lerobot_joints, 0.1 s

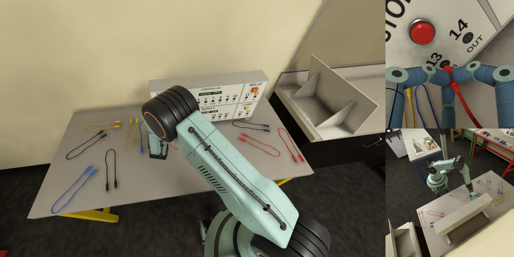R joints -39 59 104 -129 55 -26, 575 282 68, 88 -7 -46, -47 -16 -87, 7, tips 0 -8 130, 11 5 132, -13 5 132. Torso joints 320. Base. Head -9 54. Camera 40 199 762, 58 -9 -81, -15 -99 0
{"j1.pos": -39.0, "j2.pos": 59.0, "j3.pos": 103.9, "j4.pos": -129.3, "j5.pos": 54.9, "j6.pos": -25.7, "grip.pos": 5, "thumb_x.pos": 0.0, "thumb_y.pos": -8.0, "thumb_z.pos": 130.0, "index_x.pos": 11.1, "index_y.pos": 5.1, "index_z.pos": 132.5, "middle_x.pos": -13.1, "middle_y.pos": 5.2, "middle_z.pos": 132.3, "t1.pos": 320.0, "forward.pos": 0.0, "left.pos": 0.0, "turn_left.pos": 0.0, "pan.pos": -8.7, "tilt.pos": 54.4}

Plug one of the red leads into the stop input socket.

{"j1.pos": -38.4, "j2.pos": 59.3, "j3.pos": 103.1, "j4.pos": -129.5, "j5.pos": 54.5, "j6.pos": -26.1, "grip.pos": 0, "thumb_x.pos": 0.0, "thumb_y.pos": 0.8, "thumb_z.pos": 123.1, "index_x.pos": -7.9, "index_y.pos": -4.9, "index_z.pos": 116.5, "middle_x.pos": 5.8, "middle_y.pos": -3.9, "middle_z.pos": 117.3, "t1.pos": 320.1, "forward.pos": 0.0, "left.pos": -0.2, "turn_left.pos": 0.0, "pan.pos": -8.5, "tilt.pos": 54.3}
